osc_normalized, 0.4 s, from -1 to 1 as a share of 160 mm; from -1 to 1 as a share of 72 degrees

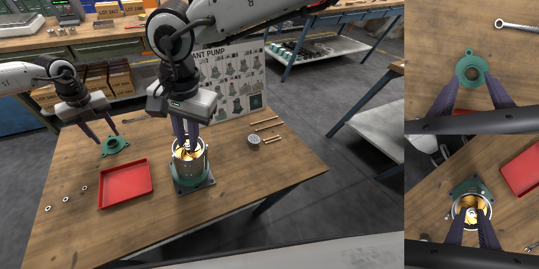R 392 -1 180, 0 0 -100, 52 86 0, 24. L 550 302 63, 0 0 -100, 49 -87 0, 56. Base. Head -7 50. Camera 146 -9 511, 63 -8 -77, -12 -99 0

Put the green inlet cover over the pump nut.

[0.026, -0.071, 0.177, 0.001, -0.001, 0.315, 0.55, -0.005, -0.006, -0.107, 0.000, 0.000, 0.000, 0.10, 0.000, 0.000, 0.000, 0.000, 0.000]
